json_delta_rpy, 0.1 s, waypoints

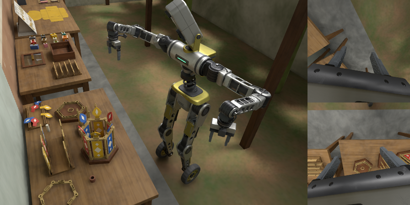R 344 -436 396, 0 0 -100, 0 100 0, 110. L 333 519 354, 0 0 -100, -57 82 0, 66. Base. Camera 1113 920 1233, -51 -59 -63, -78 62 5

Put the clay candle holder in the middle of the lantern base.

{"right": {"position": {"x": -0.7, "y": -0.4, "z": 0.0}}, "left": {"position": {"x": 0.9, "y": -0.4, "z": 0.0}, "rotation": {"roll": -0.1, "pitch": 0.0, "yaw": -0.6}}, "base": {"forward": 0.0, "left": 0.0, "turn_left": -13.2}}
